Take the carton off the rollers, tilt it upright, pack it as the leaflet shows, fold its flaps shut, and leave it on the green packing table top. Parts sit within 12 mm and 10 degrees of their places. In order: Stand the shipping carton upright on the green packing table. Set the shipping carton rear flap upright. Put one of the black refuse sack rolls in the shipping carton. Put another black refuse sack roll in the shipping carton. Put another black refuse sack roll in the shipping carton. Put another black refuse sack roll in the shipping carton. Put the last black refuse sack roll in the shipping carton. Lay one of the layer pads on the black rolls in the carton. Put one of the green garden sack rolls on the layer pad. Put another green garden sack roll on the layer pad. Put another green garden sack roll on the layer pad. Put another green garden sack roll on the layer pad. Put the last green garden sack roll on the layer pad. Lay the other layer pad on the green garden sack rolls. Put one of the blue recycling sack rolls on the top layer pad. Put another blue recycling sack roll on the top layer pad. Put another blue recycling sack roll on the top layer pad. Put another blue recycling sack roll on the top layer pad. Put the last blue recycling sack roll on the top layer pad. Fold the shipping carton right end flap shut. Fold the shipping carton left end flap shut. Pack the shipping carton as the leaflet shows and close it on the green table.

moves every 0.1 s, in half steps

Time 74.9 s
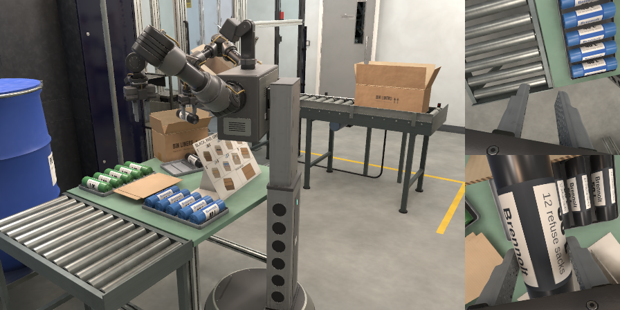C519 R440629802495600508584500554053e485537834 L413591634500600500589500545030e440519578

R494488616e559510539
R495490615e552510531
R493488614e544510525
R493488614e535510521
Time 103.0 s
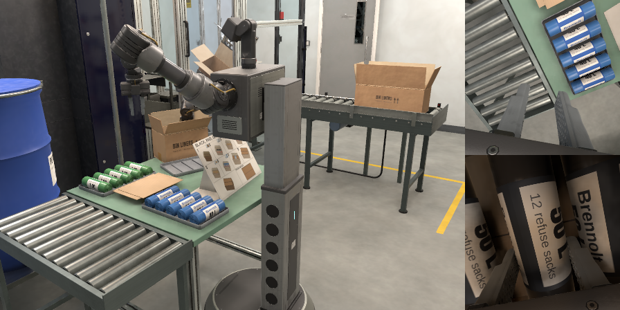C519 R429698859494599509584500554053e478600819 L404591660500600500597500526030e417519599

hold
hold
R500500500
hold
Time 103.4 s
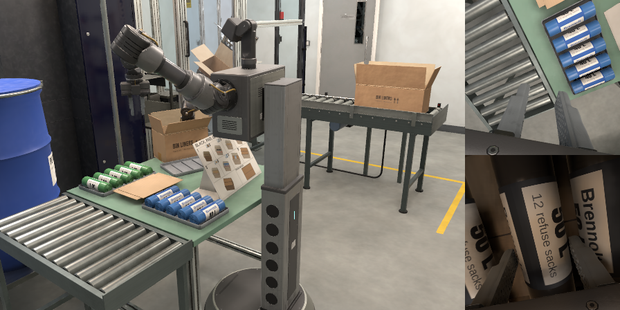C519 R429697859494599509584500554059e479600819 L404591660500600500597500526030e418519599

hold
hold
hold
hold
R500470500
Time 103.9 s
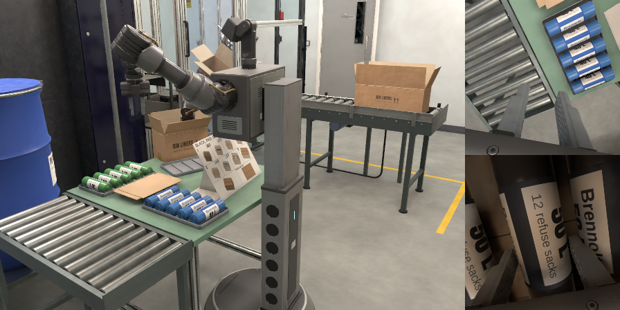C519 R430697859495599509584500555059e479600819 L404591660500600500597500526030e418519599

R500440500500500500503
R499408502
R502398496
R500388496
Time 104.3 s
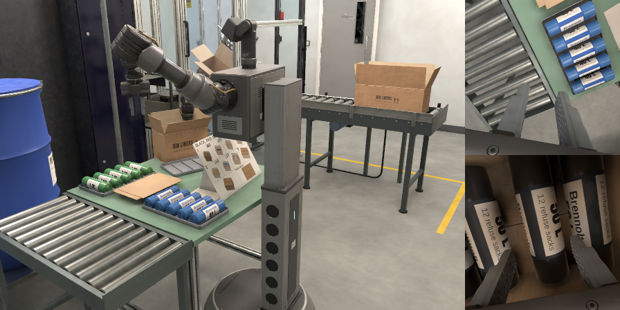C519 R429679859494599509584500554062e483586828 L404591660500600500597500526030e418519599

R498388495
R497386496
R501388494
R512388488
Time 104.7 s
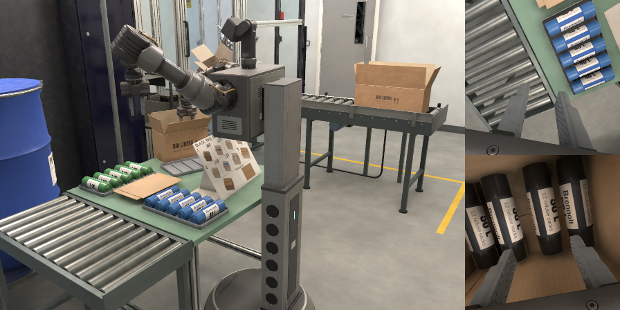C519 R429656858494599509584500555062e488570832 L404591660500600500597500526030e418519599

R524396476
R545410461
R559426448e570432530
R573442439e576428527
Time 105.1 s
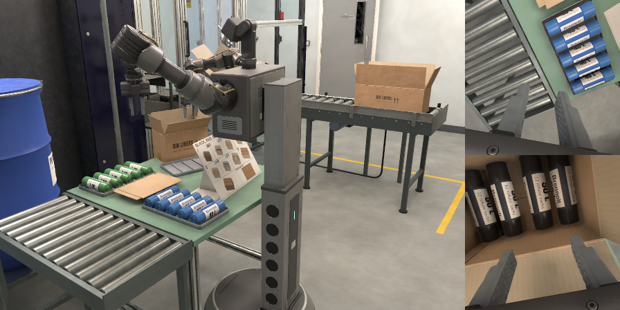C519 R438639850494599509584500555062e499556838 L404591660500600500597500526030e418519599

R580454433498502499500e572434520
R584470429e570454520
R585484427e566474520
R587504426
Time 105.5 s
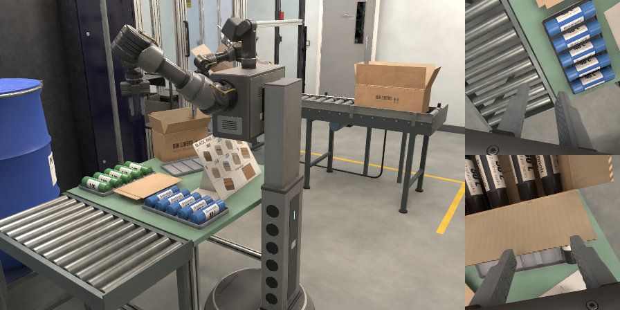C519 R455633836494599510584500554062e514546842 L404591660500600500597500526030e417519599

R584522429
R573550439
R562576447
R551594457
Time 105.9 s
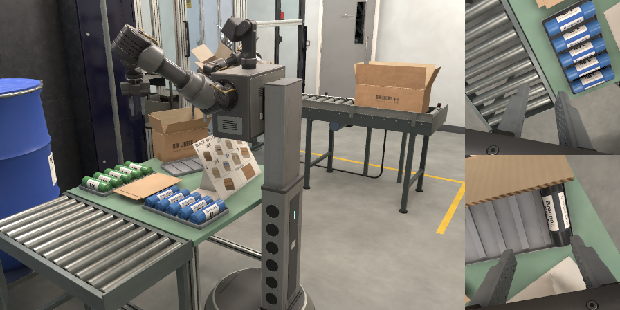C519 R469644824494599509584500554062e521550846 L404591660500600500597500526030e417519599

R544600463
R538602467
R538600467
R545590461
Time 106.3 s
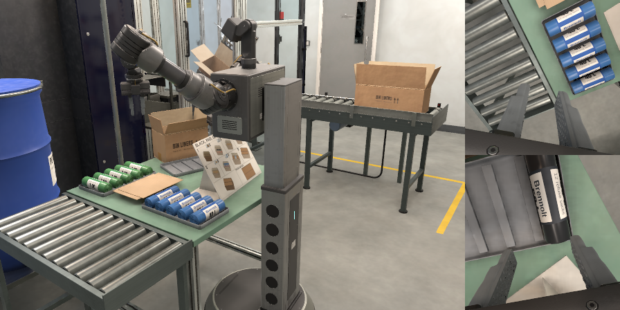C519 R475662818494599509584500554062e519564848 L404591660500600500597500526030e418519599

R553582456
R540578466
R521572483
R506546496500502500500
